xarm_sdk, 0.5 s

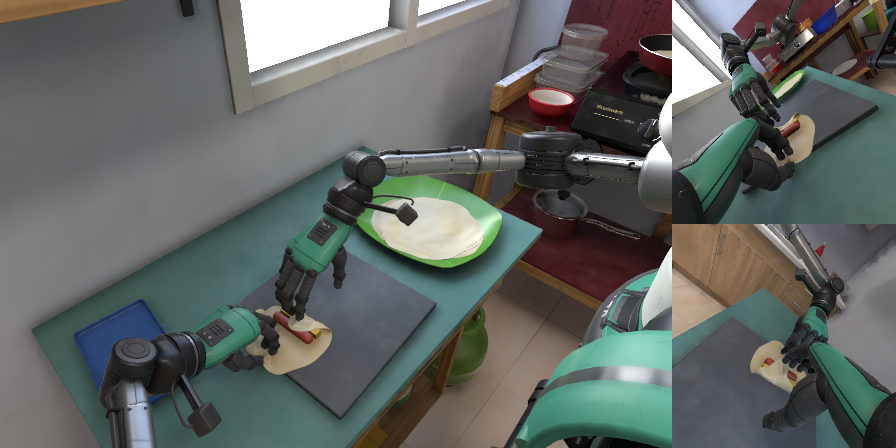R 485 85 61, 0 10 -100, 0 100 10, 81, tips 15 -1 125, 21 95 125, 4 95 125, -13 95 121, -28 95 107. L 493 204 22, 1 -37 -93, -3 93 -37, 9, tips 16 -37 123, 24 -60 125, 6 -61 124, -10 -41 60, -21 -40 55. Base. Camera 150 411 611, 51 -57 -65, -74 -67 0
right.set_servo_cartesian([485.2, 84.9, 61.1, 174.4, -0.1, 179.8])
right.set_gripper_position(721)
right.move_thumb(15.0, -1.4, 124.6)
right.move_index(21.0, 94.7, 125.1)
right.move_middle(4.3, 95.3, 125.2)
right.move_ring(-12.7, 95.2, 121.3)
right.move_little(-27.5, 94.6, 107.2)
left.set_servo_cartesian([493.4, 204.2, 21.5, -158.3, 0.0, -178.2])
left.set_gripper_position(77)
left.move_thumb(15.6, -36.9, 123.4)
left.move_index(23.5, -60.2, 125.1)
left.move_middle(6.1, -61.0, 124.4)
left.move_ring(-9.5, -41.1, 60.5)
left.move_little(-21.1, -40.2, 54.8)
base.move(0.0, 0.0, 0.0)

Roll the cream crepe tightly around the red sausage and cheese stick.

right.set_servo_cartesian([485.3, 85.0, 61.2, 174.4, -0.1, 179.9])
right.move_thumb(15.1, -0.8, 124.6)
right.move_index(21.0, 94.3, 125.1)
right.move_middle(4.3, 95.0, 125.2)
right.move_ring(-12.6, 95.4, 121.3)
right.move_little(-27.8, 96.6, 106.9)
left.set_servo_cartesian([491.9, 203.4, 22.1, -163.9, 0.0, -178.2])
left.set_gripper_position(45)
left.move_thumb(15.5, -39.3, 122.6)
left.move_index(23.5, -58.2, 124.1)
left.move_middle(6.0, -60.2, 124.8)
left.move_ring(-10.0, -40.4, 63.6)
left.move_little(-21.3, -39.5, 57.3)
base.move(0.1, 0.0, 0.0)
